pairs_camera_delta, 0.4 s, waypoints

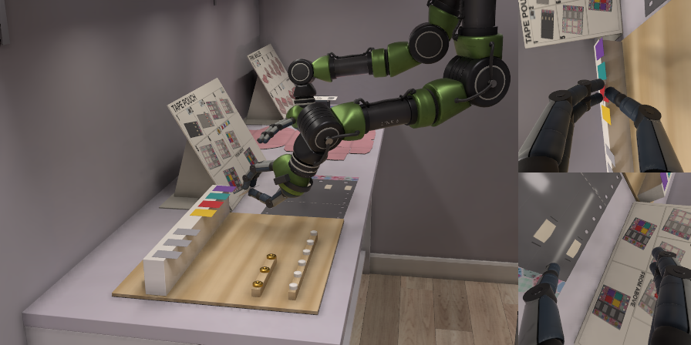R 64 -53 1787, -47 84 -26, -69 -53 -49, 126, tips 0 -75 146, 12 74 147, -12 74 147. L -14 34 1407, -69 24 68, 34 94 1, 1, tips 0 9 145, 12 -9 147, -12 -9 147. Base. Camera 562, -3 -96 -29

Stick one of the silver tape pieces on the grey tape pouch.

R: position x=+0 y=+0 z=+0 thumb thumb_x=+0 thumb_y=+0 thumb_z=+0 index index_x=+0 index_y=+0 index_z=+0 middle middle_x=+0 middle_y=+0 middle_z=+0 | L: position x=+38 y=-39 z=+148 rotation rx=-6.4 ry=+28.2 rz=+2.8 grip=+1 thumb thumb_x=+0 thumb_y=+0 thumb_z=+0 index index_x=+0 index_y=+0 index_z=+0 middle middle_x=+0 middle_y=+0 middle_z=+0 | base forward=+0 left=+0 turn_left=+0.0
